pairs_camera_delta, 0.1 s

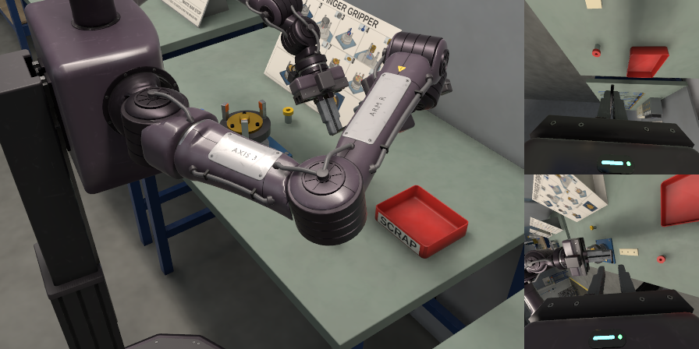R 195 -110 1176, -28 16 95, 34 94 -6, 24. L 152 -98 1292, 34 94 -5, 90 -31 32, 4. Base. Camera 963, -4 -78 -63

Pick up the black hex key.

R: position x=+0 y=+0 z=+0 rotation rx=+0.0 ry=+0.1 rz=+0.0 | L: position x=+0 y=+0 z=+0 rotation rx=+0.1 ry=-0.1 rz=+0.0 grip=-4 | base forward=-22 left=+37 turn_left=+6.1
